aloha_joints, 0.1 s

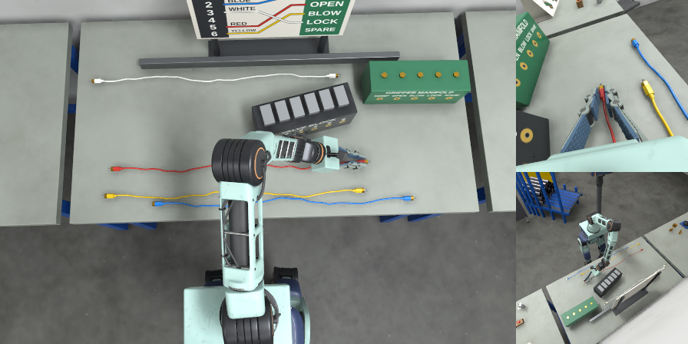R joints -3 58 -23 109 -80 33 -22, 456 -349 24, 0 -79 -61, -100 1 0, 13. Torso joints 426. Base. Camera 153 -28 1352, 20 -1 -98, -3 -100 0
[-0.048, 1.010, -0.403, 1.902, -1.401, 0.569, -0.389, 0.10, 0.426, 0.000, 0.000, 0.000]

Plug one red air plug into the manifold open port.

[-0.054, 0.980, -0.415, 1.925, -1.424, 0.559, -0.392, 0.00, 0.426, 0.000, 0.000, 0.000]
